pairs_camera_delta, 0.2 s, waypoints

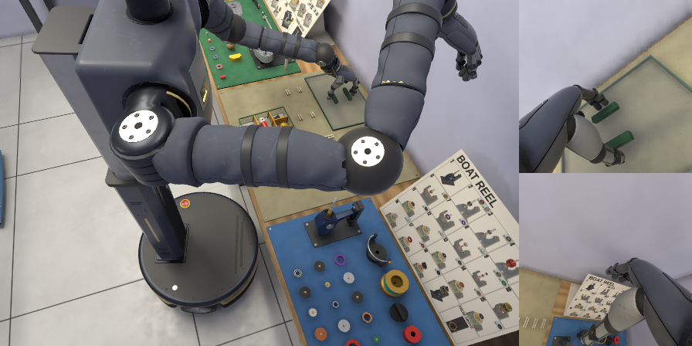R 349 -213 710, -3 53 85, 100 1 2, 96, tips 15 -12 123, 21 106 124, 4 106 125, -13 107 122, -28 104 102. L 309 -299 1338, -2 53 85, -95 25 -18, 80, tips 15 1 125, 24 -95 126, 6 -94 125, -10 -40 66, -22 -39 60. Base. Camera 1764, 3 -53 -85

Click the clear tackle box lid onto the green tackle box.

R: position x=+0 y=+0 z=+0 thumb thumb_x=+0 thumb_y=+0 thumb_z=+0 | L: position x=+0 y=+0 z=-1 rotation rx=+0.0 ry=-0.5 rz=+0.4 grip=-28 thumb thumb_x=+0 thumb_y=-10 thumb_z=+0 index index_x=+0 index_y=+11 index_z=+0 middle middle_x=+0 middle_y=+12 middle_z=+0 ring ring_x=+0 ring_y=+0 ring_z=+0 little little_x=+0 little_y=+0 little_z=+0 | base forward=+0 left=+0 turn_left=+0.0
